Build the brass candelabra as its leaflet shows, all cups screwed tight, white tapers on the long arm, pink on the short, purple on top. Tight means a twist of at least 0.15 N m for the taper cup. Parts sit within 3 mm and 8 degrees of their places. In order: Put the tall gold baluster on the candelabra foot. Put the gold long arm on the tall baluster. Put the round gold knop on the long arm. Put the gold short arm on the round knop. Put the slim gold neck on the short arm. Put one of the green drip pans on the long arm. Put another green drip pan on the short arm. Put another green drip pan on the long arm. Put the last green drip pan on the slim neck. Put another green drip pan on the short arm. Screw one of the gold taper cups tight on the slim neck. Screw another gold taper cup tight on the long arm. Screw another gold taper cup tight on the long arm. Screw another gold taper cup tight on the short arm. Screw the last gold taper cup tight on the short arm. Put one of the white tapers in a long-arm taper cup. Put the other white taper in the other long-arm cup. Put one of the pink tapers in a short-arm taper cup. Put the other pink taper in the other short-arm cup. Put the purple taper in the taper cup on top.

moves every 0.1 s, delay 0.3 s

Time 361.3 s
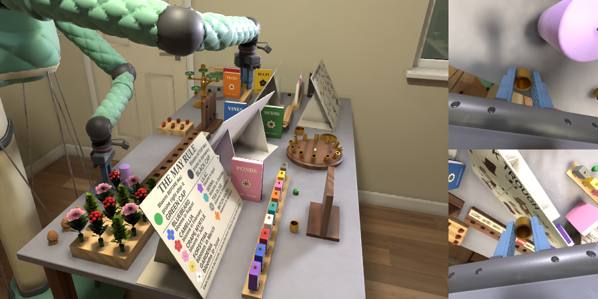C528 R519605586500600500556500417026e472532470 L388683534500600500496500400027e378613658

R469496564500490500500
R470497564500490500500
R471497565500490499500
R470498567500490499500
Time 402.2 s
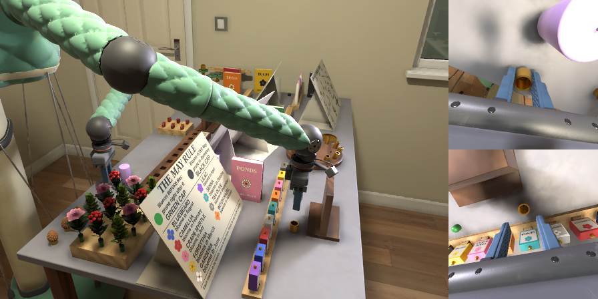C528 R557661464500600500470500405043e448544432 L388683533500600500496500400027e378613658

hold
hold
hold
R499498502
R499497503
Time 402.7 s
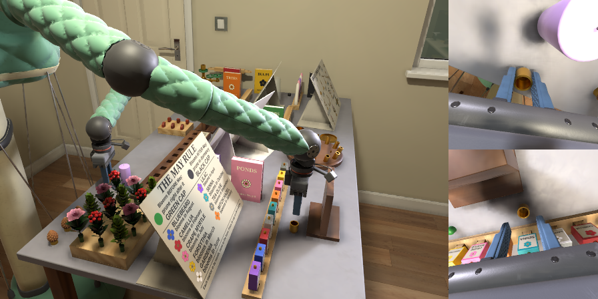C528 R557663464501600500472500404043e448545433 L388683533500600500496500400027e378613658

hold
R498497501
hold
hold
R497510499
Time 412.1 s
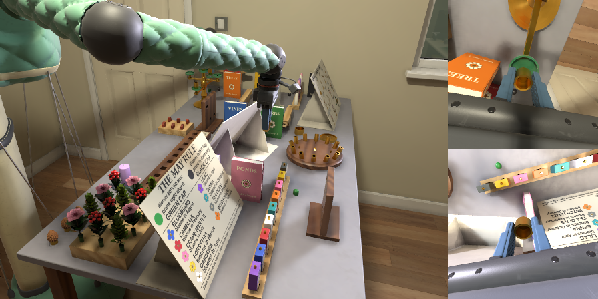C528 R534615507500600500472500404027e444526421 L479645774500600500405500530027e361572726

L498501499
hold
hold
L498499499499523500500
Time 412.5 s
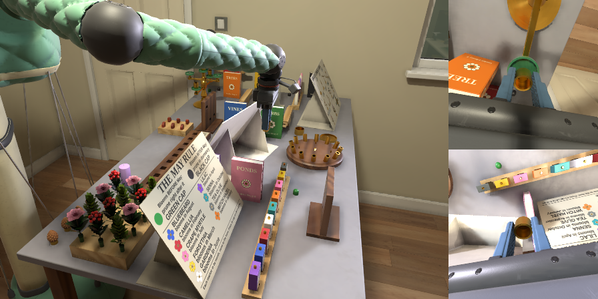C528 R534615507500600500472500404027e444526422 L479646775500600501405500530027e361572726

L498499499499547500500
L498499500500559500500
L498499500500559500500e517488496
L499499500500558500500
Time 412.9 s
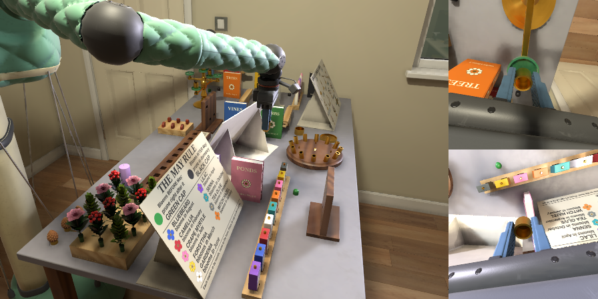C528 R534615507500600500472500404027e444526421 L479647775500600500419500558027e361572726

L499499500500559500500
L499499500500557500500
L499499500500556500500
L499499500500556500500
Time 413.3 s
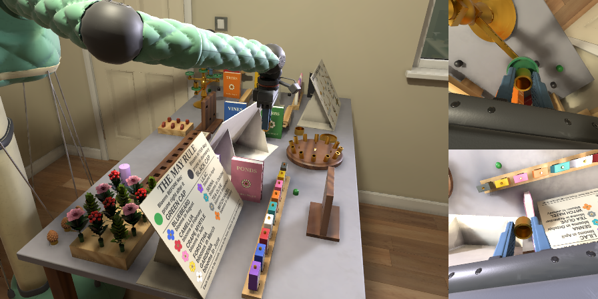C528 R534615507500600500472500404027e444526422 L478647775500600500479500598026e361569728

L499499500500556500500e518490495
L500499500500556500500
L500499499500556500500
L500499499500557500500
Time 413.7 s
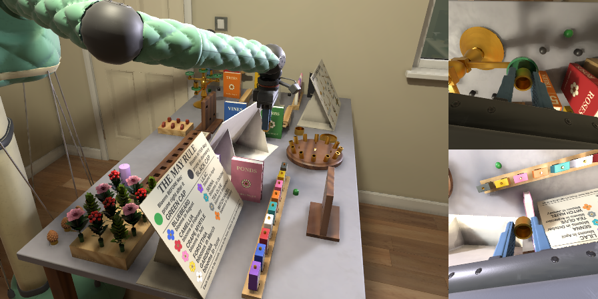C528 R534615507500600500472500404027e444526422 L478647775500600500565500576026e362566729

L500499499500556500500
L500498499500557500500
L500498499500555500500
L500498499500556500500e518493492
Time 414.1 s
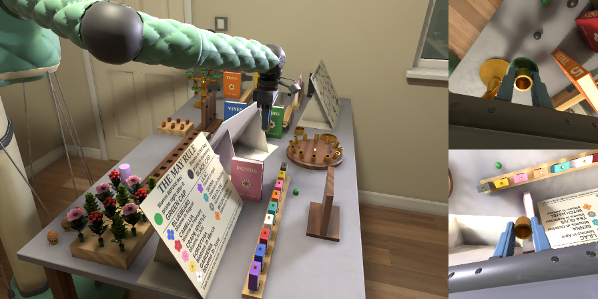C528 R534615507500600500472500404027e444526422 L479647776500600500600500505026e362564730

L500498498500556500500
L499498499500546500500
L499498499500525500500
L499498499500508500500
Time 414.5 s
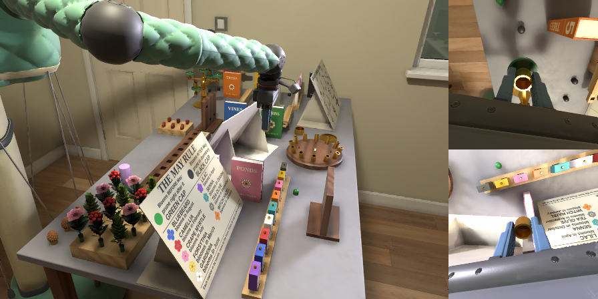C528 R534615507500600500472500404027e444526422 L479647776500600500573500432026e362562731

hold
hold
L498498499500500500500
hold
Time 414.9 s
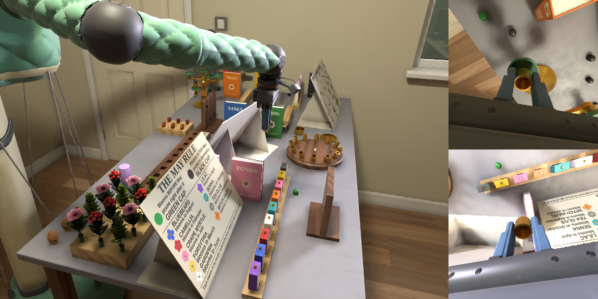C528 R534615507500600500472500404027e444526422 L479647775500600500556500417026e362562731

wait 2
L498498499500477500514
L499498498500454500509
L499499498500444500500
L498499499500442500500
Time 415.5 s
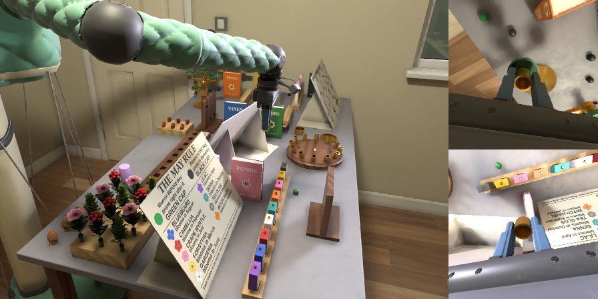C528 R534615507500600500472500404027e444526421 L479647775500600500558500418026e362562731

L497499500500441500500e517503488
L498499500500442500500
L498498501500442500500
L498499500500441500500
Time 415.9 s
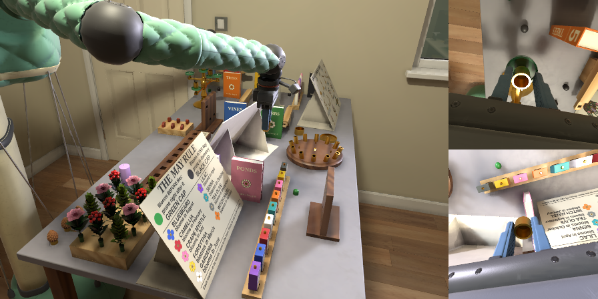C528 R534615507500600500472500404027e444526421 L479646775500600500597500474035e362564730

L498499500500441500500e517502488
L498500500500442500500
L498499501500443500500
L498499500500442500500
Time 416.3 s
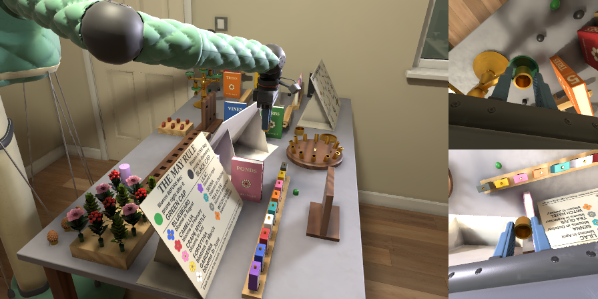C528 R534615507500600500472500404027e444526422 L479646775500600500577500564035e362566729

L498498500500442500500
L498498500500442500500
L498499499500442500500e516501489
L498500499500443500500
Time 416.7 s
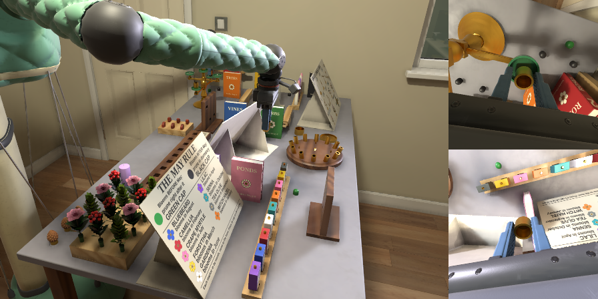C528 R534615507500600500472500404027e444526422 L479647775500600500515500599035e362568728

L498499500500442500500
L498499500500441500500
L498499500500442500500
L498499500500441500500e517500488
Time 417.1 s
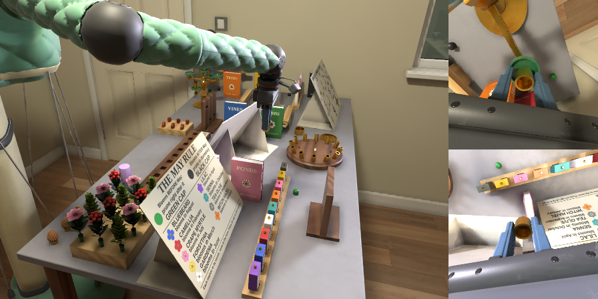C528 R534615507500600500472500404027e444526422 L479647775500600500437500578035e362570726

L498499500500442500500
L499498501501442500500
L499499499500443500500
L499498499500442500500
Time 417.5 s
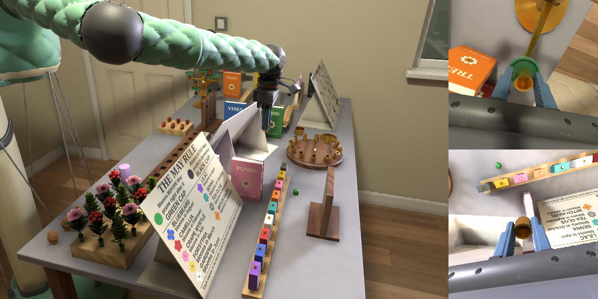C528 R534615507500600500472500404027e444526422 L479647775500600499400500494035e363574724

L498498500500442500500e517500489
L497499500501442500500
L497499500501442500500
L498499499500457500500
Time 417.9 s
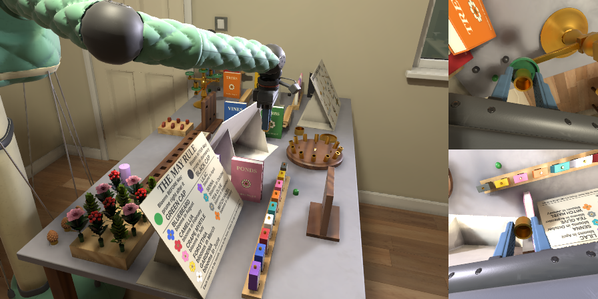C528 R534615507500600500472500404027e444526422 L480647775500600499429499429035e364576721

L499498500500480500500
L498499500500495500500
hold
L498499501500500500482
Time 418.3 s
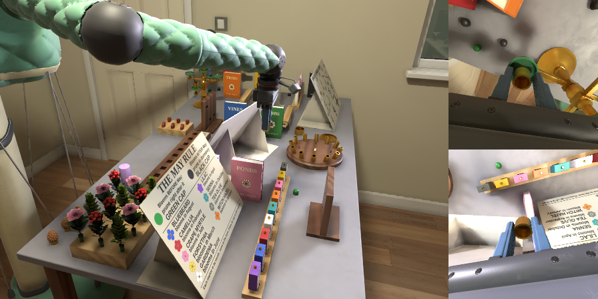C528 R534615507500600500472500404027e444526422 L479647775500600500498500400035e364579719

L498498501500515500500
L499498500500537500500e513486499
L499498499500553499500
L499498499499557499500
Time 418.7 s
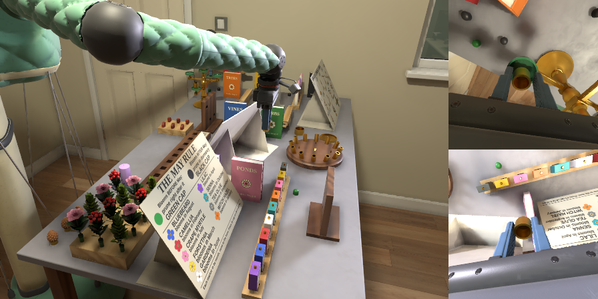C528 R534615507500600500472500404027e444526422 L479647775499600500503500400034e365579719

L498499500499557500500
L499499500500558500500
L499499500500558500500e514486499
L499499500500558500500
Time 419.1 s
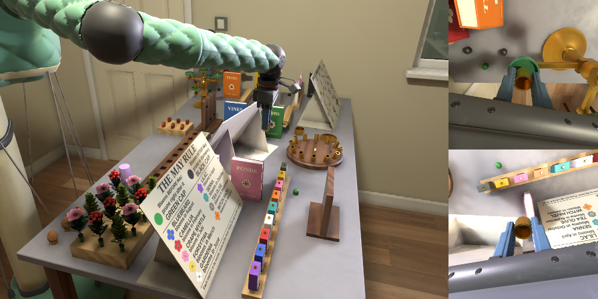C528 R534615507500600500472500404027e444526422 L479647775500600500442500418026e364577721

L499499500500556500500
L499499500500557500500
L500499500500558500500
L500499500500558500500e516488497
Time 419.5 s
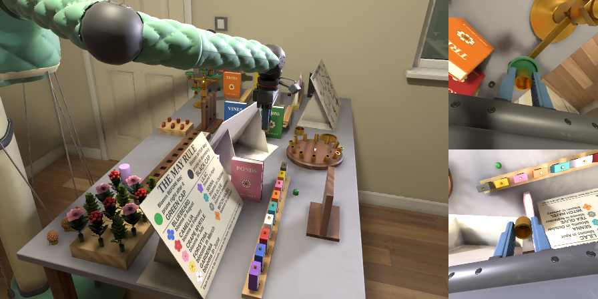C528 R534615507500600500472500404027e444526422 L479647775500600500401500488026e363574724

L500498500500557500500
L500498500500557500500
L500499499500558500500
L501498499499558499500
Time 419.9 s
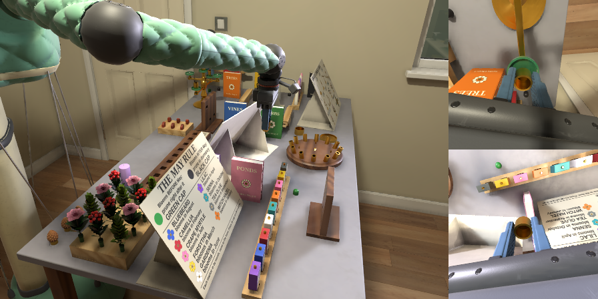C528 R534615507500600500472500404027e444526422 L479647775500600500424500564026e362571726

L501498499499558499500
L501498499500558499500e517490495
L501498498500557499500
L500498498499558500500
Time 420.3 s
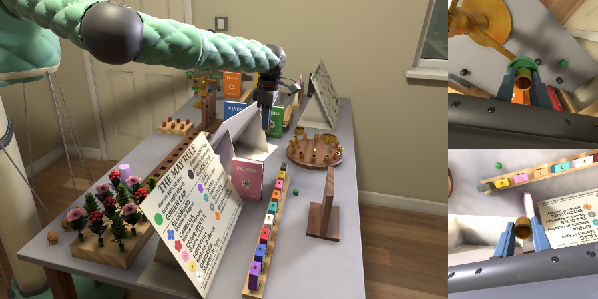C528 R534615507500600500472500404027e444526422 L479647775500600500506500600026e362569728

L500499498499558500500
L500499498499557499500
L500499498499556499500
L499499498499557500500e517492493
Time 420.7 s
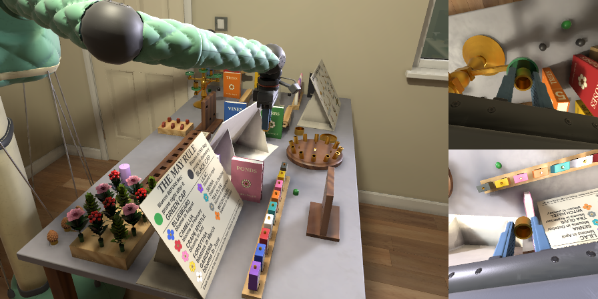C528 R534615507500600500472500404027e444526422 L479647775500600500571500570026e362566729

L499499497499557500500
L499499497499557500500
L499499497499558500500
L499499497499549500500
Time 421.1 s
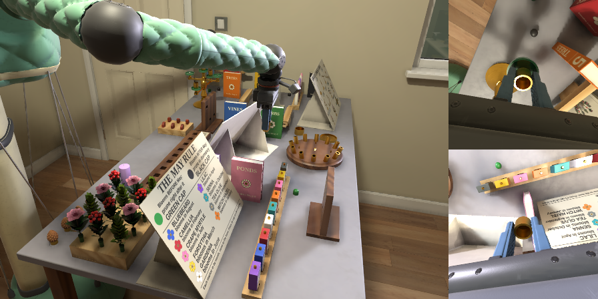C528 R534615507500600500472500404027e444526422 L479647776500600500600500496026e362564730

L498499498499528500500
L498499498499509500500
hold
hold
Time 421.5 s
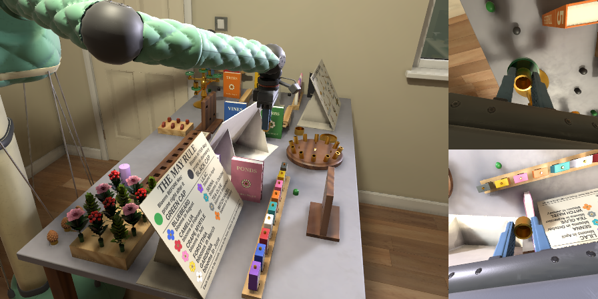C528 R534615507500600500472500404027e444526421 L479647775500600500568500426026e362563731

L497498499500500500500
hold
hold
hold
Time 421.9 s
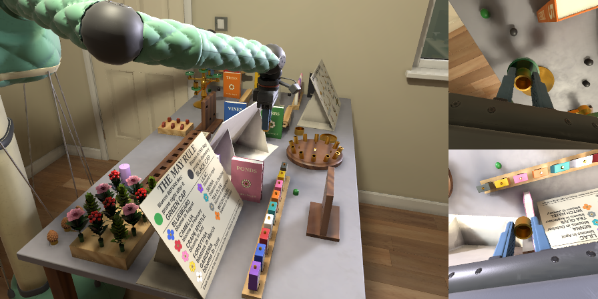C528 R534615507500600500472500404027e444526421 L479647775500600500561500421026e362562731

L498498499499476500514
L498499498499453500509
L498499498500441500500
L498500499500441500500
L498500500500442500500e518503488
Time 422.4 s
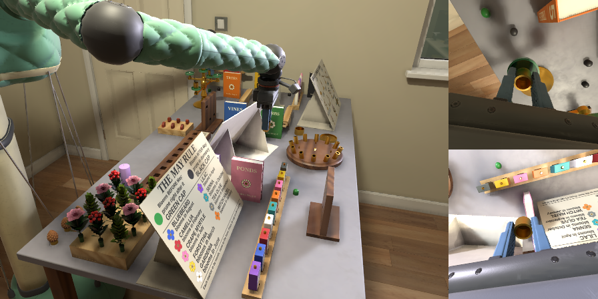C528 R534615507500600500472500404027e444526421 L479647775500600499576500435039e362564731

L498500501500443500500
L499498501500444500500
L499498500500443500500
L498499499500443500500
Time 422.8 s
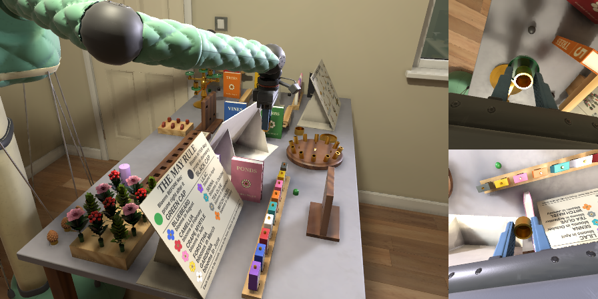C528 R534615507500600500472500404027e444526422 L479647775500600500599500513035e362566730

L498499499500442500500e517502488
L498498500500442500500
L498497501500443500500
L498499500500442500500
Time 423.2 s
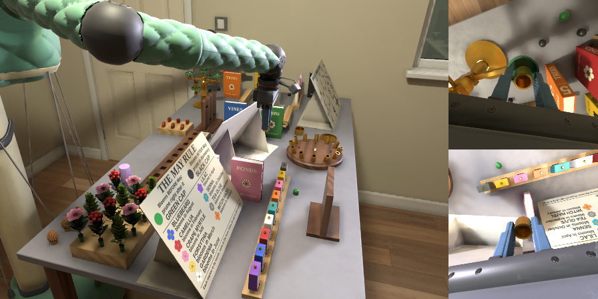C528 R534615507500600500472500404027e444526421 L479647775500600500566500575035e362568728

L499500500500443500500
L499500499500443500500e518500488
L498498499500444500500
L498497501500442500500
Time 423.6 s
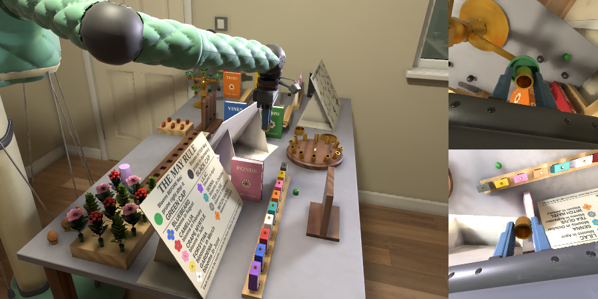C528 R534615507500600500472500404027e444526421 L479647775500600500488500599035e362570727

L498499500500444500500
L498499500500443500500
L498499500500442500500
L498499500500443500500e517500488
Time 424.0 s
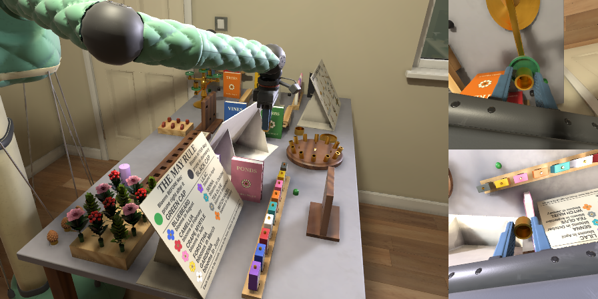C528 R534615507500600500472500404027e444526422 L479647775500600500419500559035e363572725

L498500499500443500500
L498499500501442500500
L498499500501443500500
L498499500500443500500
